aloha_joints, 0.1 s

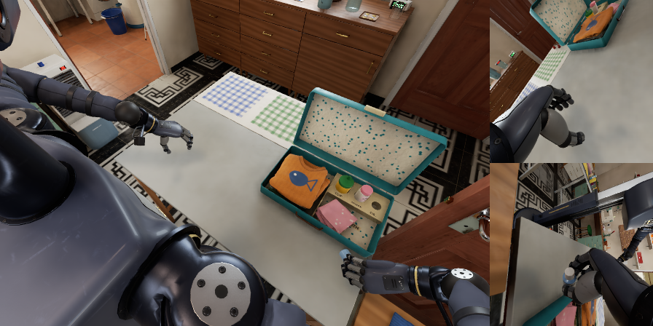R joints 68 86 -101 84 -41 78 11, 349 -446 101, 35 39 -85, -73 69 2, 24, tips 15 29 124, 22 68 126, 4 69 125, -12 63 122, -28 65 109. L joints 81 83 -116 132 42 -32 34, 377 256 113, 0 0 -100, -80 59 0, 62, tips 15 -9 125, 21 -85 125, 4 -86 126, -12 -85 122, -27 -88 109. Torso joints 740. Base. Camera 87 -258 765, 47 33 -82, 57 -82 -1
[1.413, 1.441, -2.022, 2.307, 0.736, -0.565, 0.596, 0.64, 0.015, -0.009, 0.125, 0.021, -0.085, 0.125, 0.004, -0.086, 0.126, -0.012, -0.085, 0.122, -0.027, -0.088, 0.109, 1.183, 1.508, -1.760, 1.474, -0.714, 1.361, 0.196, 0.25, 0.015, 0.029, 0.124, 0.022, 0.068, 0.126, 0.004, 0.069, 0.125, -0.012, 0.063, 0.122, -0.028, 0.065, 0.109, 0.740, 0.000, 0.000, 0.000]

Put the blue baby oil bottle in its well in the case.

[1.413, 1.442, -2.022, 2.307, 0.735, -0.564, 0.596, 0.64, 0.015, -0.009, 0.125, 0.021, -0.085, 0.125, 0.004, -0.086, 0.126, -0.012, -0.085, 0.122, -0.027, -0.087, 0.109, 1.211, 1.528, -1.739, 1.542, -0.775, 1.325, 0.392, 0.10, 0.016, 0.038, 0.122, 0.021, 0.060, 0.124, 0.004, 0.068, 0.125, -0.012, 0.063, 0.122, -0.028, 0.065, 0.109, 0.740, 0.000, 0.000, 0.001]
